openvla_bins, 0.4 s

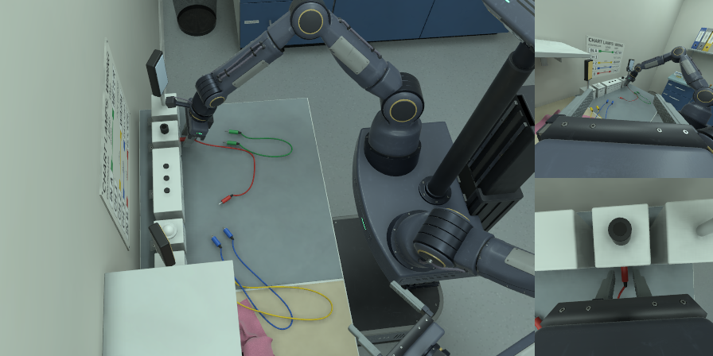R -238 -118 1555, -41 50 77, -15 -86 48, 32. L 210 255 1031, -68 -62 40, 73 -64 25, 110. Base. Camera 1348, 4 -49 -87

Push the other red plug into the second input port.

138 120 114 128 128 128 73 128 128 128 128 128 128 255 128 128 128
